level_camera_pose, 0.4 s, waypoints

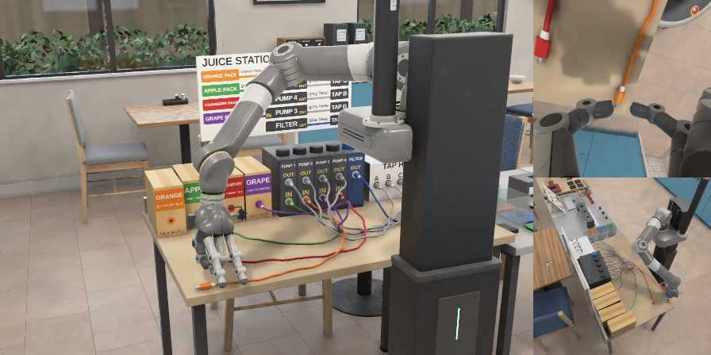R -162 654 1366, -8 99 -10, 54 -4 -84, 23, tips 0 -24 158, 30 122 159, 0 22 160, -30 125 157. Base. Camera 1508, -1 29 96, 100 2 0
R459664591492599490554496416023t500500500i500500500m500500500r500500500 B500500500

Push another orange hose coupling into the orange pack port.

R460676592492599490553496416023i500504496
